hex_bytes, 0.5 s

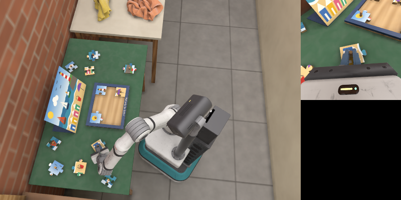R -313 1534 327, -35 62 70, 89 0 45, 10. Base. Camera 1560, 1 92 39, 100 -1 0

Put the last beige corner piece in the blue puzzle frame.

9C38576E38E17F2749FEE800800800
